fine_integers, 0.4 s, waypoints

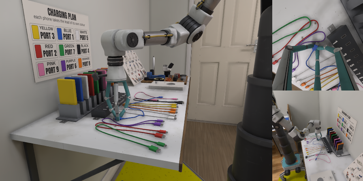R 487 -45 11, 0 0 -100, 35 -94 0, 8, tips 0 -23 198, 3 1 198, -5 2 198. Base. Camera 214 562 286, 30 -92 -25, -95 -30 -2
48711,-4509,1114,30905,5506,-48,788,0,-2259,19781,270,119,19841,-509,203,19798,0,0,0

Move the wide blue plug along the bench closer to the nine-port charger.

48195,-4250,2063,30789,5762,-165,1987,0,-471,19236,-2004,-1183,18568,1818,-1050,18624,1,-11,0
